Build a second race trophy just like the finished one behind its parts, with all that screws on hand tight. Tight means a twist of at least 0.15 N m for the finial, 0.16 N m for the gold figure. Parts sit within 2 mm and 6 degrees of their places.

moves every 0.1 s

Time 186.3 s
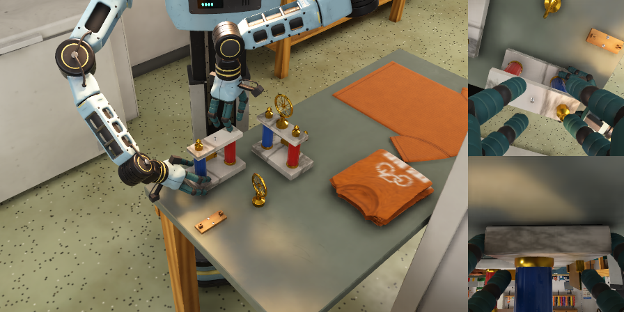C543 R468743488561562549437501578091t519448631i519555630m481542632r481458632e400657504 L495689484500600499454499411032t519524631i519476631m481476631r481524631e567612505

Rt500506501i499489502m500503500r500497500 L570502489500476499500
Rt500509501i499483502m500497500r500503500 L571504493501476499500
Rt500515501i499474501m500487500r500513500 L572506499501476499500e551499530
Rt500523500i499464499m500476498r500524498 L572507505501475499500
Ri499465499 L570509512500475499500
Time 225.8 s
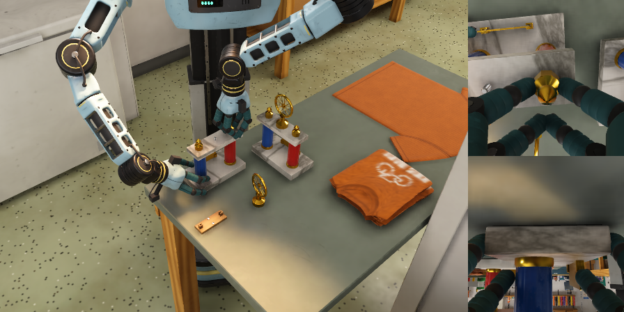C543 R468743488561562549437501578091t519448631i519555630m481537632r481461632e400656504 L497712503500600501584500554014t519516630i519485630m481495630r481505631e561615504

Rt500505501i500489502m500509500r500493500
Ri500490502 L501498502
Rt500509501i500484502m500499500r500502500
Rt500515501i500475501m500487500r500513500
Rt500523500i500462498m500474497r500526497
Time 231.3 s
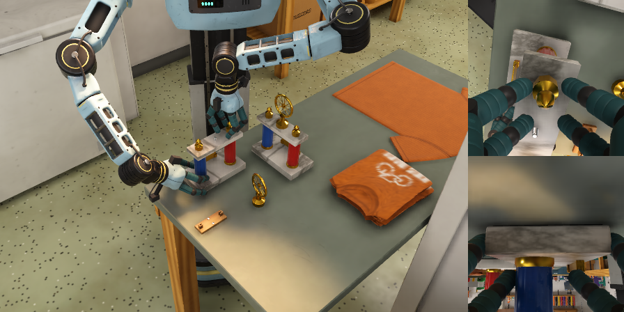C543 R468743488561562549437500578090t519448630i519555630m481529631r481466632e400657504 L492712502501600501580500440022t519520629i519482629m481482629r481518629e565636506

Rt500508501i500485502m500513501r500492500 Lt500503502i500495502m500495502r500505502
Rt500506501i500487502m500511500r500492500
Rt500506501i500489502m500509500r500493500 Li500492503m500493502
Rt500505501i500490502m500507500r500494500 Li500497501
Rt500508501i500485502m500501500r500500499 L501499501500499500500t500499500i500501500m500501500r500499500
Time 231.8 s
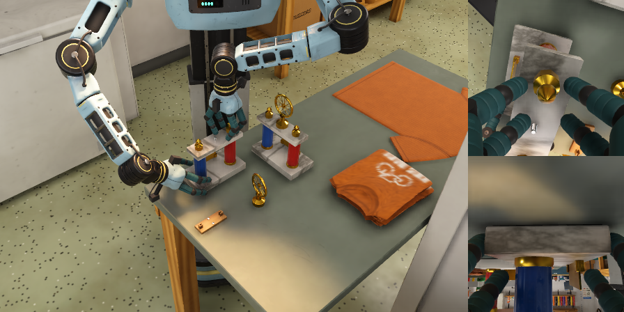C543 R468743488561562549437501577092t519447631i519555631m481544632r481456632e400657504 L492712502500600501582500442029t519523631i519477632m481478631r481522631e565636506

Rt500512501i500478501m500491500r500509500 L501500501500496500500t500495498i500508498m500507498r500493498
Rt500519500i500468499m500480498r500520498 L502501500500492500500t500498500i500503500m500502500r500498500
Rt500524500i500461498m500474497r500525497 Lt500495499i500508498m500507498r500492498
Rt500520501i500469500m500487499r500512499 Lt500501501i500499501m500498501r500502501
Rt500514501i500476501m500504501r500501500
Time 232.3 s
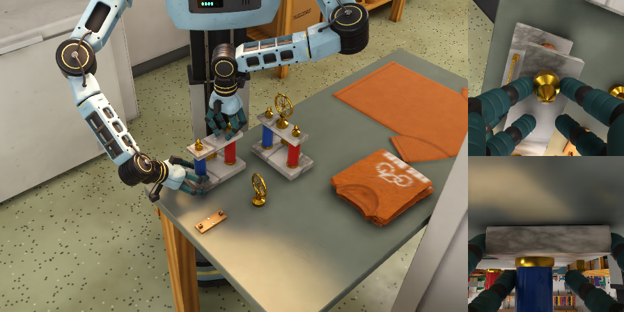C543 R468743488561562549437500578090t519449631i519555630m481523630r481467631e400657504 L492712502500600501585500448020t519518631i519482631m481483630r481516630e565636506

Rt500510501i500480502m500514502r500495501 L501499502499499500500t500496500i500499500m500502501r500497501
Rt500508501i500484502m500516501r500492500
Rt500507501i500486502m500513500r500492500 Lt500495500m500505500
Rt500506501i500488502m500510500r500493500 Lt500501500m500505500r500495500
Rt500505501i500490502m500508500r500494500 Lm500505500r500495500
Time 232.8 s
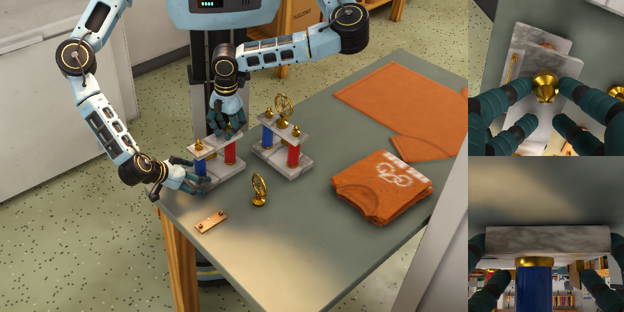C543 R468743488561562549437501578091t519448631i519556630m481541632r481458632e400657504 L492712502500600500586500449019t519517632i519481631m481486631r481513631e565636506

Ri500488502m500504500r500497500 Lm500505500r500495500
Rt500510501i500481502m500495500r500505500 L500500501m500505500r500495500
Rt500518500i500471500m500483499r500517499 Li500499500m500505500r500495500
Rt500527499i500458497m500470496r500530496 L501500501m500505500r500495500
Rt500526499i500460497m500476496r500524496 Lt500496499i500504499m500503498r500496498
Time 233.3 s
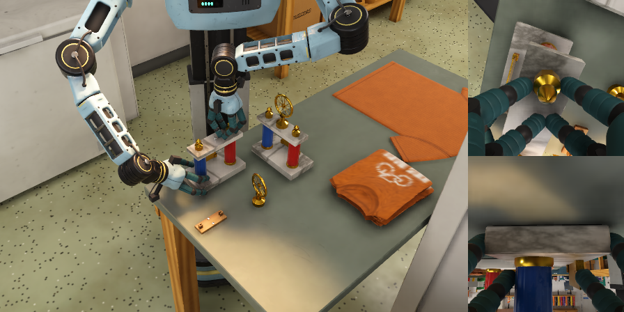C543 R468743488561562549437501578090t519449631i519555631m481530632r481466632e400657504 L492712502501600500586500449021t519519631i519481631m481492631r481507632e565636506

Rt500519500i500468500m500495499r500508499 Lt500488495i500516494m500515492r500485491
Rt500513501i500475501m500512502r500499500 Lt500481492i500527488m500525485r500475484
Rt500509501i500480502m500519503r500494500 Lt500480491i500529485m500528482r500472481
Rt500508501i500483502m500518502r500492500 Li500529485
Rt500506501i500486502m500514500r500492500 Lm500527482
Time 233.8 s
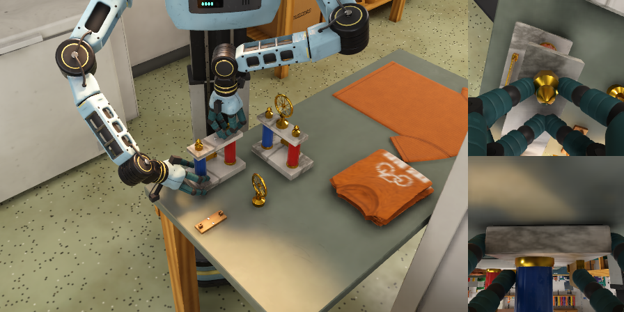C543 R468743488561562549437501578091t519448631i519555630m481535632r481463632e400657504 L492712502500600500586500449015t519515630i519484630m481495630r481504630e565636506

Rt500505501i500488502m500510500r500493500
Ri500490502m500507500r500494500
Ri500489502m500504500r500497500 L500499502500503500500
Rt500510501i500482502m500495500r500505500 L499499503500510500500
Rt500517500i500471500m500483499r500517499 L498499503500517500500
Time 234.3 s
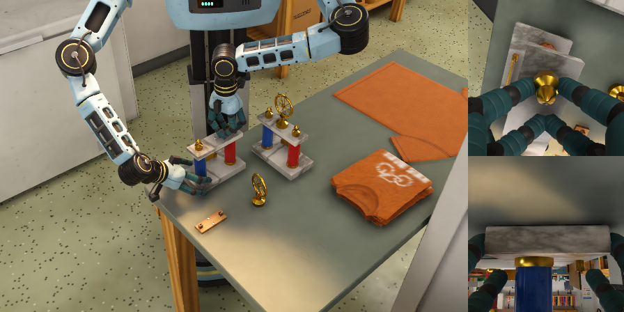C543 R468743488561562549437501578091t519448631i519555631m481544632r481457632e400657504 L492712502500600500584500446015t519516630i519485630m481495630r481504630e565636506

Rt500526499i500458497m500471496r500529496 L498499504500522500500
Rt500524500i500461498m500478497r500522497 L498499504500525500500
Rt500517500i500470500m500496499r500506499 L498499505500526500500
Rt500512501i500477501m500512502r500498500 L498499505500526500500
Rt500509501i500481501m500518502r500494500 L498499505500526500500
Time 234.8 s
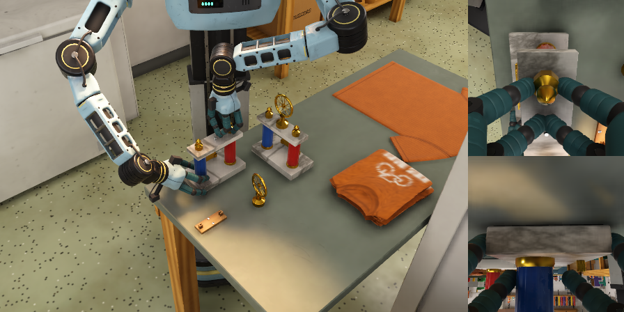C543 R468743488561562549437500578090t519449630i519555630m481525631r481466632e400657504 L491712502501600500562500421014t519515630i519484630m481495630r481504630e564635505

Rt500507501i500484501m500517501r500492500 L499499505500526500500e496493498
Rt500506501i500487502m500513500r500492500 L499499506500526500500
Rt500506501i500489502m500510500r500493500 L499499506500526500500
Rt500505501i500490502m500507500r500494500 L500499506500526500500
Rt500506501i500489502m500503500r500498500 L500499506500526500500
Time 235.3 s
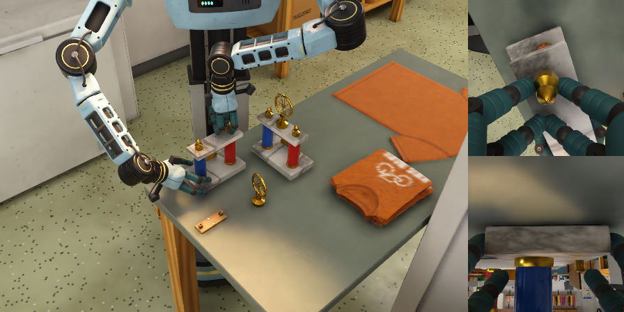C543 R468743488561562549437501578092t519447631i519555630m481544632r481456632e400657504 L490712504501600500530500405014t519515630i519485630m481495630r481504630e562633505

Rt500510501i500482502m500495500r500505500 L500499506500526500500
Rt500517500i500472500m500484499r500516499 L501499506500526500500
Rt500524500i500461498m500473497r500527497 L501499506500526500500
Rt500521500i500466499m500482498r500518498 L501499506500526500500
Rt500515501i500474501m500498500r500503500 L501498506500526500500
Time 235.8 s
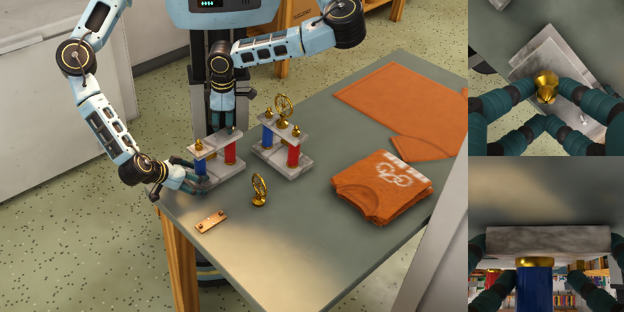C543 R468743488561562549437500578090t519449631i519555630m481524630r481467632e400657504 L489712506500600500493500400014t519515630i519485630m481495630r481504630e561631504

Rt500511501i500479501m500512502r500497500 L502498506500526500500
Rt500509501i500483502m500516502r500493500 L502498506500526500500
Rt500507501i500486502m500515501r500492500 L503498506500526500500
Rt500506501i500488502m500511500r500492500 L503498506500526500500
Rt500505501i500489502m500508500r500493500 L503498506500526500500
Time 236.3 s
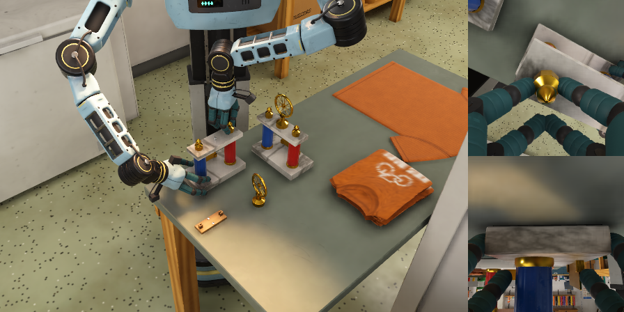C543 R468743488561562549437501578091t519448631i519555630m481541632r481459632e400657504 L489712507500600500458500409014t519516630i519485630m481495630r481504630e561630504

Rr500496500 L503498505500526500500
Rt500509501i500483502m500498500r500503500 L503498505500526500500e498492499
Rt500515501i500475501m500488500r500513500 L504498505500526500500
Rt500523500i500463498m500476497r500524497 L504498505499526500500
Rt500524499i500461497m500476496r500524496 L504498505499526500500
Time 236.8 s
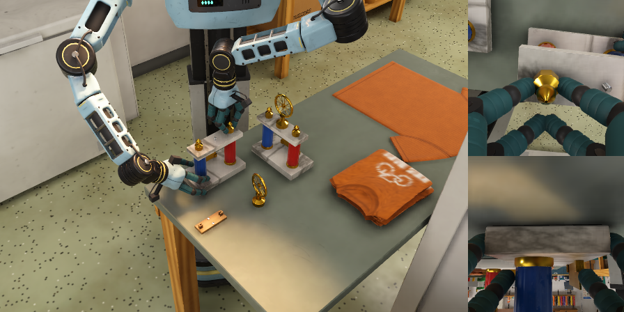C543 R468743488561562549437501578090t519448631i519555631m481534632r481466632e400656504 L490712509500600500428500430014t519516630i519485630m481495630r481504630e561627504

Rt500519500i500469500m500491499r500509499 L505498504499526499500
Rt500513501i500476501m500508501r500499500 L505498504500526499500
Rt500509501i500480502m500516502r500494500 L505498504500526499500
Rt500507501i500484502m500516501r500492500 L505498503500526500500
Rt500506501i500486502m500513500r500492500 L505498503500526500500
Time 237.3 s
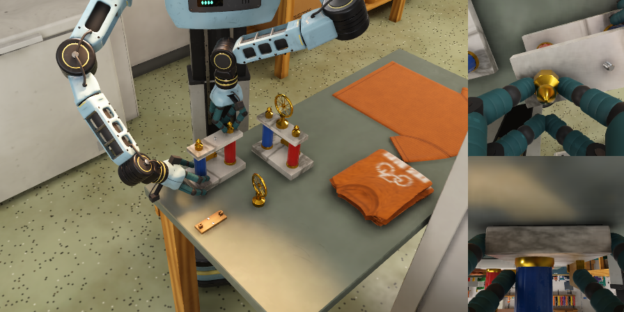C543 R468743488561562549437501578091t519448631i519555630m481535632r481463632e400656504 L491712510501600500408500461014t519516630i519485630m481495630r481504630e561625504

Rt500505501i500488502m500510500r500493500 L505498502500526500500
Ri500490502m500508500r500494500 L506498502499526500500
Ri500489502m500504500r500497500 L506498501499526500500
Rt500510501i500483502m500496500r500504500 L506498501499526500500
Rt500516501i500474501m500486500r500514500 L506498501500526500500
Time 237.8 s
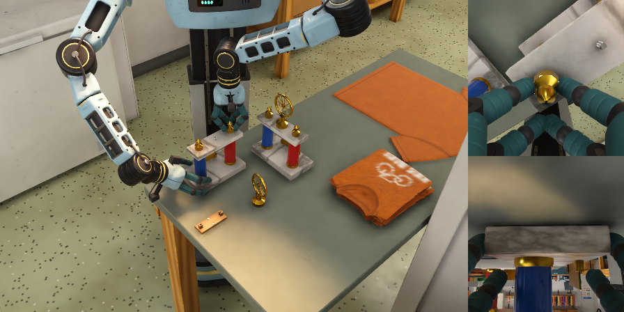C543 R468743488561562549437501578091t519447631i519555631m481545632r481456632e400656504 L493712511500600499400500496014t519516630i519485630m481495630r481504630e562623504

Rt500523499i500463498m500475497r500525497 L506498501500526500500
Rt500522500i500465499m500481498r500519498 L506498501500526500500
Rt500516501i500473501m500496500r500505500 L505498500499526500500
Rt500511501i500478501m500510501r500497500 L505498500499526500500
Rt500509501i500482502m500515502r500494500 L505498500499526500500
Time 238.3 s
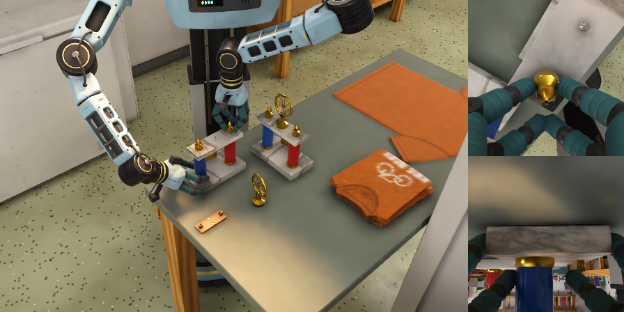C543 R468743488561562549437501578090t519449631i519555630m481528631r481466632e400656504 L495712511500600500405500533014t519516630i519485630m481495630r481504630e563621504

Rt500507501i500485502m500514501r500492500 L505498499500526500500
Rt500506501i500488502m500511500r500493500 L505498499500526500500
Rt500505501i500489502m500509500r500493500 L505498499500526500500e501492500
Ri500490501m500507499r500494499 L505499499500526501500
Rt500508501i500485502m500499500r500501500 L504498499500526501500
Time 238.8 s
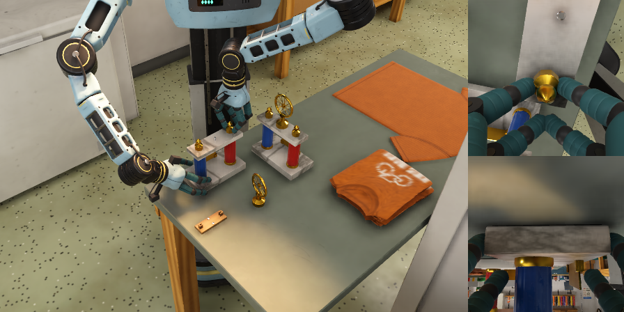C543 R468743488561562549437501578092t519447631i519555631m481544632r481456632e401656504 L496712511500600500423500564014t519515630i519485630m481495630r481504630e563619504

Rt500513501i500477501m500490500r500510500 L504498499500526501500
Rt500520501i500467500m500479499r500521499 L504498498499526500500
Rt500522500i500464499m500479498r500522498 L503498498499526500500
Rt500517500i500472500m500492499r500508499 L503499498499526500500
Rt500512500i500478501m500506500r500499500 L503498498500526500500
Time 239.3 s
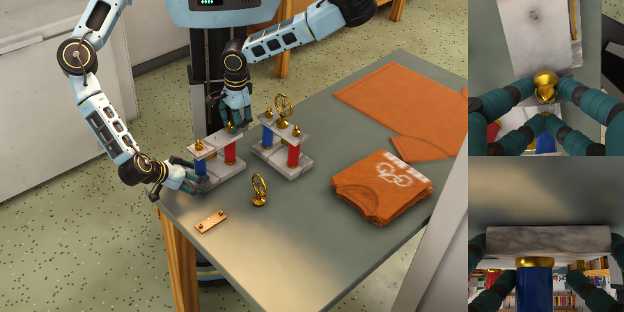C543 R468743488561562549437501578090t519449631i519555630m481525631r481467632e401656504 L498712509500600500451500587014t519515630i519484630m481495630r481504630e563617504

Rt500509500i500482501m500514501r500494500 L503498497500526500500
Rt500507501i500485502m500514501r500492500 L502498497500526500500
Rt500506501i500487501m500512500r500492500 L502498497500526501500i501529484
Rt500506501i500489502m500509500r500493500 L502499497500526501500
Rt500505501i500491502m500507500r500494500 L501499497500526501500
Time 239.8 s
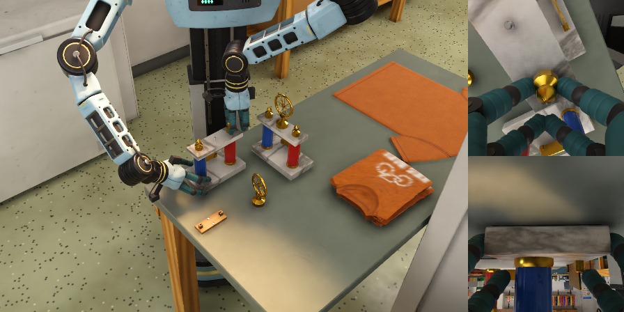C543 R468743488561562550437501577091t519447630i519555630m481542632r481458632e401656504 L499712508499600500486500599014t519515630i519484630m481495630r481504630e563616504

L501498497500526500500
Rt500508501i500485502m500498500r500503500 L501498497500526500500
Rt500514501i500476501m500488500r500512500 L500498497500526500500
Rt500521500i500465499m500477498r500523498 L500499497500526501500
Rt500523500i500462498m500476497r500523497 L499498497500526501500
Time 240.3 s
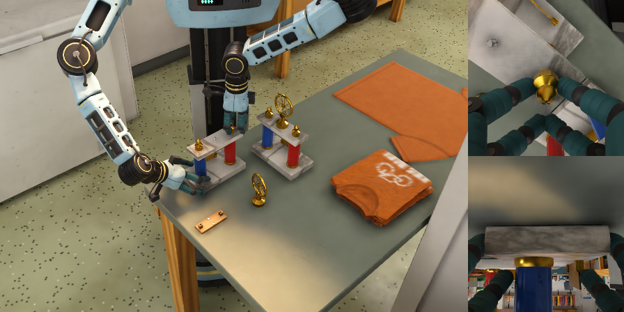C543 R468743488561562549437501577090t519448630i519555631m481536632r481465632e401656504 L499712506500600501522499598014t519515630i519485630m481495630r481504630e563615504

Rt500518500i500471500m500491499r500508499 L499498498499526501500
Rt500513501i500477501m500506501r500499500 L499498498499526500500
Rt500509501i500481502m500515502r500494500 L499498498499526500500
Rt500507501i500484502m500516501r500492500 L498498498500526500500
Rt500506501i500487502m500513500r500492500 L498498498500526500500
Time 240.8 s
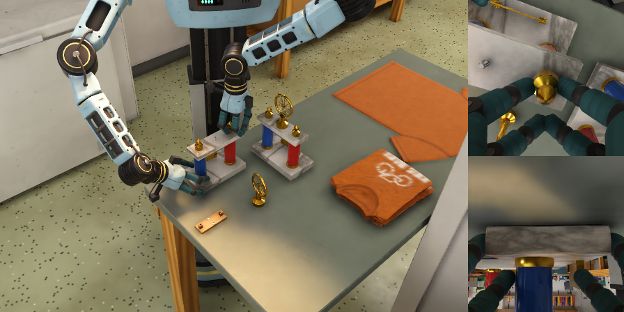C543 R468743488561562549437501578091t519448630i519555630m481536632r481462632e401656504 L499712504500600500555500583014t519515630i519485630m481495630r481504630e562614504

Rt500505501i500489502m500510500r500493500 L498498498500526500500
Ri500490502m500507500r500494500 L498498499500526500500
Ri500489502m500503500r500497500 L498498499500526501500
Rt500510501i500482502m500495500r500505500 L497498499500525501500
Rt500516501i500473501m500485500r500515500 L498498500500520501500
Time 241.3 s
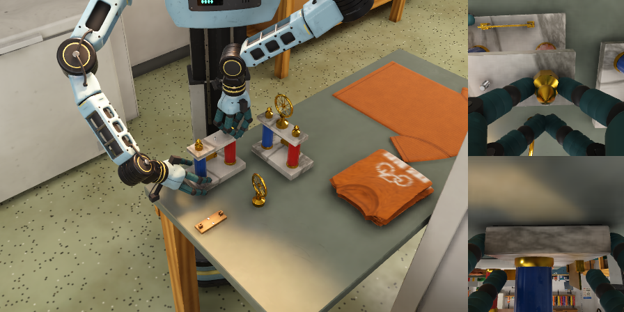C543 R468743488561562549437501578091t519448631i519555631m481545632r481456632e401656504 L498712503500600500581500558014t519515630i519484630m481495630r481504630e560614503

Rt500524500i500461498m500474497r500526497 L499498501500513500500
Rt500521500i500465499m500481498r500519498 Lt499482492i501529484
Rt500516501i500473501m500497500r500504500 Li501529484
Rt500511501i500478501m500511501r500497500 Li501529484
Rt500509501i500482502m500516502r500494500 Li501529484
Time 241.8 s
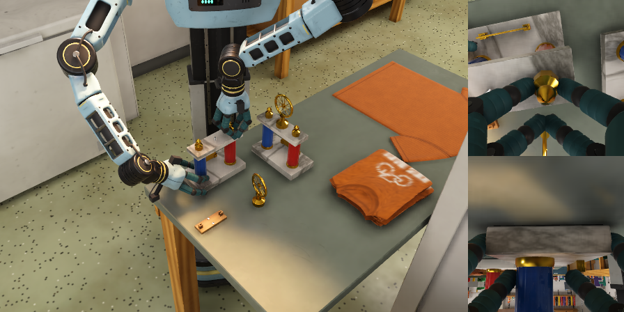C543 R468743488561562549437501578090t519449631i519555630m481528631r481466632e401656504 L497712502500600500587500548014t518515630i519485630m481495630r481504630e560614503

Rt500507501i500485502m500514501r500492500
Rt500506501i500488502m500511500r500492500
Rt500505500i500490501m500509499r500492499 L500498501501503500500
Ri500489501m500505499r500496499 L500498501501508500500
Rt500510501i500482502m500497500r500504500 L499498501500513500500
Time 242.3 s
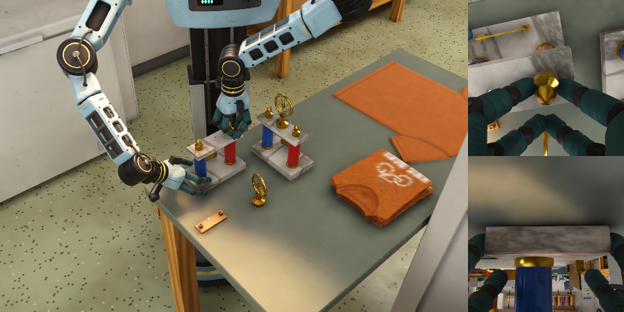C543 R468743488561562549437501578092t519447630i519555630m481544632r481456631e401656504 L497712502500600501589500546014t518515630i519485630m481495630r481504630e560614503

Rt500515501i500475501m500488500r500513500 L498498500500517501500
Rm500487500r500513500 L498498500500518501500
Rt500512501i500479501m500495500r500505500 L498498500500519500500
Rt500510501i500483501m500504500r500496500 L499498501500516500500t500490496i500517492m500516491r500484491
Rt499508501i500486502m500508500r500493500 L499498501500511500500t500499499i500502499m500502499r500498499
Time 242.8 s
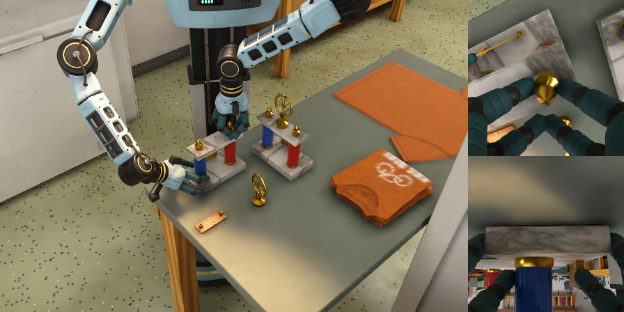C543 R468743488561562549437501578091t519448630i519555630m481535632r481464632e401656504 L496712502500600501597500524015t518516630i519484630m481494630r481505630e559614503

Rt499506501i500488502m500509500r500492500 Lt500502500i500498500m500498500r500502500
Rt500505501i501490502m500508500r500493500 Lt500504500i500496500m500496500r500504500
Ri500491502m500506500r500494500 Lt500509500i500491500m500487500r500513500
Rt500507501i500487502m500502500r500499500 Lt500510500i500490500m500485500r500516500
Rt500511501i500481501m500493500r500507500 Lt500505501i500495501
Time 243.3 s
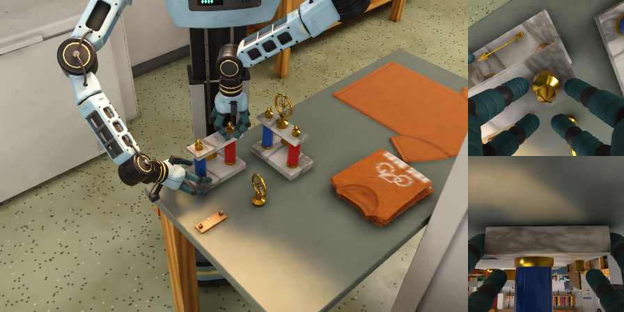C543 R468743488561562549437501578092t519447631i519555631m481545632r481455632e401656504 L496712502500600501598500519032t518525630i519476630m481484631r481516631e559614503

Rt500518501i500470500m500482499r500518499 Lt500499501i500500501
Rt500525500i500460498m500473497r500527497 L501499503500499500500m500496500r500504500
Rt500521500i500467499m500484498r500516498 L501498507500496500500
Rt500515501i500475501m500501500r500502500 L500497511500491500500
Rt500511501i500480502m500513502r500496500 L499497515500484500500
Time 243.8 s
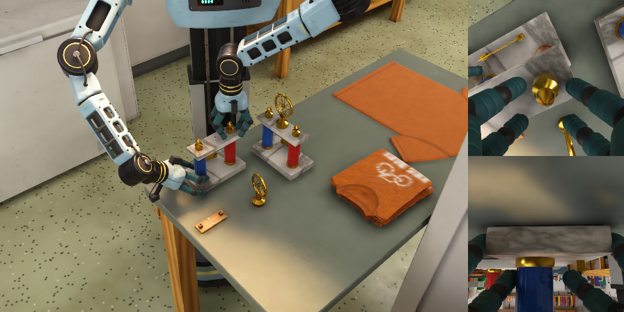C543 R468743488561562549437500578090t519449631i519555630m481524630r481467632e401656504 L496712503500600501597500523032t518524631i519476631m481476631r481524631e559614503

Rt500508501i500483502m500516502r500493500 L499498514500473500500
Rt500507501i500486502m500514501r500492500 L499499510500457500500
Rt500506501i500488502m500511500r500492500 L500499505500443500500
Rt500505501i500490502m500508500r500493500 L501500502500434500500
Rt500506501i500488502m500504500r500497500 L501500501500431500500e503505500
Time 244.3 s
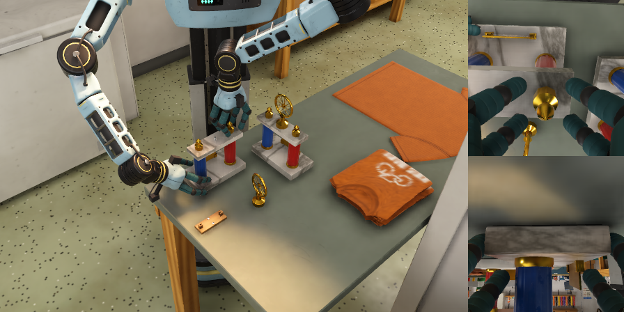C543 R468743488561562549437501578092t519447631i519555630m481543632r481457632e401656504 L495711507500600501568500573031t518524631i519476631m481476631r481524631e559615503

Rt500510501i500481502m500495500r500505500 L501500501500430500500
Rt500518500i500470500m500483499r500517499 L500500501500429500500
Rt500527499i500457496m500470495r500530495 L501500501499429500500
Rt500526499i500460497m500476496r500524496 L501500501499429500500
Rt500519500i500469500m500495499r500508499 L501499502499429500500
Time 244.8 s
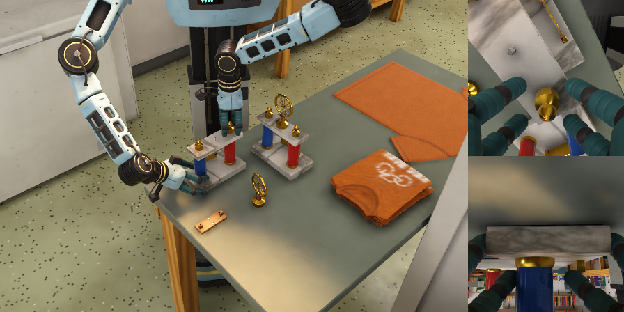C543 R468743488561562549437500578089t519450631i519555630m481521630r481468631e401656504 L494711507500600500477500597031t518524631i519476631m481476631r481524631e560618503

Rt500513501i500475501m500512502r500499500 L501499502500429500500e504507501
Rt500509501i500480502m500519503r500494501 L500499502500430500500
Rt500508501i500483502m500518502r500492500 L501500502500430500500
Rt500506501i500486502m500514501r500492500 L501500502499429500500
Rt500506501i500488502m500510500r500493500 L501500501499429500500
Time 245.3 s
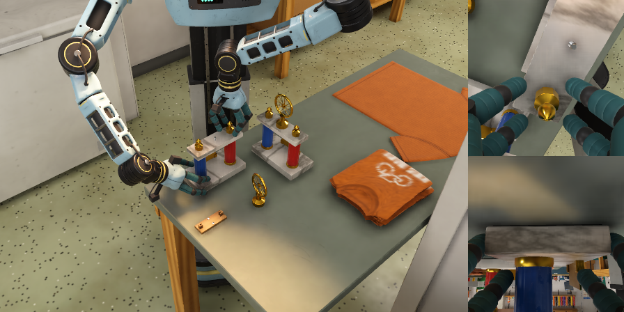C543 R468743488561562549437501578091t519448631i519555630m481539632r481460632e402656504 L493711507500600500406500535031t518524631i519476631m481476631r481524631e562621504

Rt500505500i500490501m500508499r500494499 L500499501499429500500
Rt500507501i500487502m500503500r500498500 L500499501500430500500e504509501
Rt500511501i500480502m500494500r500506500 L500499501500429500500
Rt500517501i500472501m500484500r500516500 L501499501500429500500
Rt500519501i500469500m500481499r500518499 L501499501500429500500
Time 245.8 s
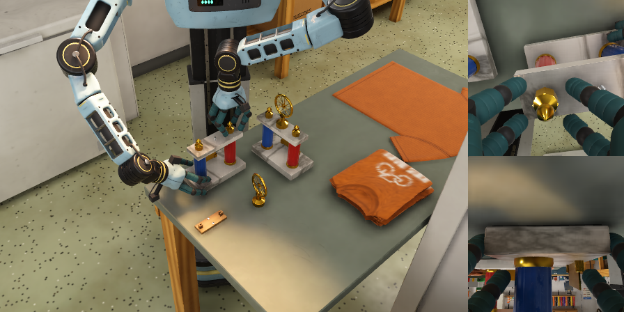C543 R468743488561562549437501578090t519448630i519554631m481539632r481462632e400656504 L493711506500600500419500441031t518524631i519476631m481476631r481524631e564625504

Rt500516501i500474501m500491499r500509500 L501500501500430500500
Rt500512501i500480501m500503500r500499500 L501500501500430500500
Rt500509501i500483501m500511500r500494500 L501500502500429500500
Rt500508501i500486502m500512501r500492500 L501500502500429500500e504511503
Rt500506501i500488502m500511500r500492500 L502500502500429500500
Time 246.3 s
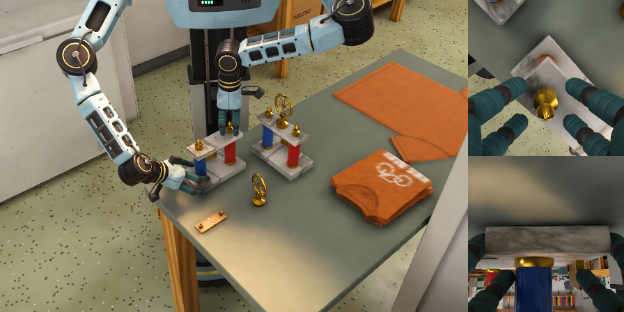C543 R468743488561562549437501578091t519448631i519555630m481538632r481461632e400656504 L494711505501600500504500400031t518524631i519476631m481476631r481524631e566631506

Rt500505501i500490502m500508500r500493500 L501500502500430500500
Rt500506501i500488502m500504500r500497500 L500500499500436500500
Rt500511501i500481502m500495500r500505500 L498501495500449500500
Rt500518500i500471500m500484499r500517499 L495501492500464500500t500498499i500503499m500501500r500498500
Rt500526499i500458497m500471496r500529496 L494502490500477500500t500494499i500509498m500507499r500493499
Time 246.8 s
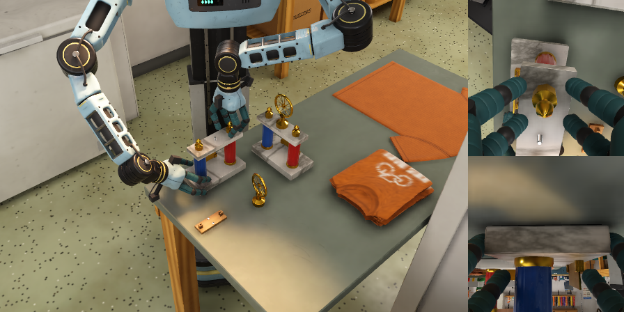C543 R468743488561562549437501578090t519448631i519555631m481539632r481462632e401656504 L494711504501600501576500435031t518523631i519476631m481476631r481524631e567635507

Rt500524499i500461497m500478496r500522496 L494501491500487500500t500498499i500503499m500501500r500499500
Rt500518500i500470500m500496499r500507499 L496501495t500501501i500499501m500500501
Rt500512501i500476501m500512502r500499500 Lt500503501i500497501
Rt500509501i500480502m500518503r500494500 L500500501499499500500
Rt500507501i500484502m500517502r500492500
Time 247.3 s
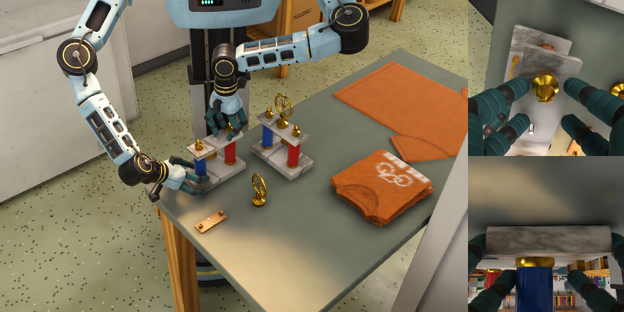C543 R468743488561562549437501578091t519449630i519556630m481530632r481465632e401656504 L492712502501600501583500444028t518523631i519478631m481477631r481522631e565636506

Rt500506501i500487502m500513500r500492500
Rt500506501i500489502m500510500r500493500
Rt500505501i500490502m500507500r500494500
Rt500506501i500488502m500503500r500497500
Rt500511501i500481501m500495500r500505500 Lt500497499i500503499m500504499r500498500
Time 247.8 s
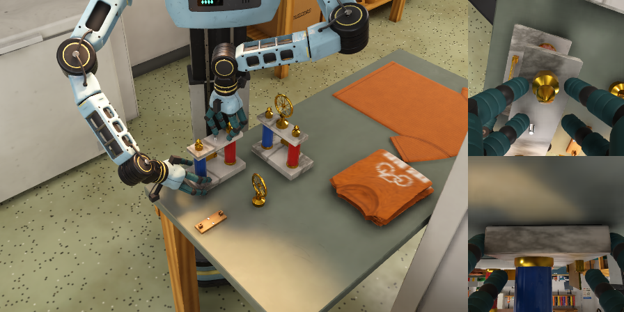C543 R468743488561562549437501578092t519447631i519555631m481545632r481456632e401656504 L492712502501600501583500444028t518523631i519478631m481477631r481522631e565636506

Rt500518501i500471500m500483499r500517499 L501500501500498500500t500491497i500512496m500513496r500490497
Rt500526499i500459497m500471496r500529496 Lt500495500i500505500m500506500r500496501
Rt500524500i500463498m500480497r500521497 Lt500497501i500503501m500503501r500497501
Rt500517500i500472500m500498499r500506499 Lt500503501i500497501m500501502r500499502
Rt500512501i500477501m500513502r500498500 Lm500504500r500496500
